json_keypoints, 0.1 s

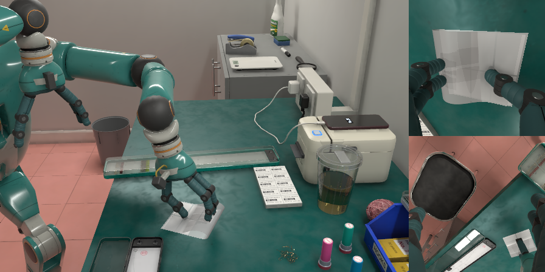R 431 82 951, 0 0 -100, 0 100 0, 126, tips 0 -75 146, 12 74 147, -12 74 147. L 689 236 777, 25 11 -96, -90 -34 -28, 48, tips 0 18 145, 12 -47 147, -12 -47 147. Camera 1207 -230 1310, -63 63 -45, 71 70 -2
{"right": {"points": [430.6, 82.3, 1071.3, 430.9, 9.2, 951.3, 430.9, 155.3, 951.3], "thumb": [0.0, -74.9, 145.6], "index": [11.5, 73.6, 146.7], "middle": [-11.5, 73.6, 146.7]}, "left": {"points": [658.4, 223.3, 892.1, 658.4, 224.7, 767.4, 719.7, 247.7, 786.2], "thumb": [0.0, 18.4, 145.2], "index": [11.5, -46.6, 146.5], "middle": [-11.5, -46.9, 146.6]}}

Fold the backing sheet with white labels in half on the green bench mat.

{"right": {"points": [431.3, 82.4, 1071.0, 431.5, 9.4, 951.0, 431.5, 155.5, 951.0]}, "left": {"points": [674.4, 230.3, 890.1, 659.2, 226.0, 766.1, 723.4, 250.1, 776.9], "thumb": [0.0, 20.0, 146.2], "index": [11.5, -46.2, 146.4], "middle": [-11.5, -46.5, 146.4]}}
